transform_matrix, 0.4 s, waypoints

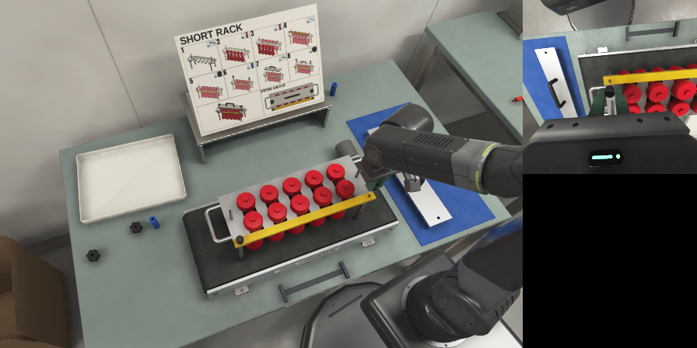R 366 -15 276, 0 0 -100, 17 99 0, 17. Base. Camera 130 457 1082, 43 -26 -87, -50 -86 1
matrix: -0.986 0.168 0.000 0.366 0.168 0.986 0.001 -0.015 0.000 0.001 -1.000 0.276; gripper: 0.017
base: 0.000 0.000 0.000

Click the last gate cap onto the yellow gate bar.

matrix: -0.986 0.169 0.003 0.366 0.169 0.986 0.001 -0.015 -0.002 0.001 -1.000 0.265; gripper: 0.000
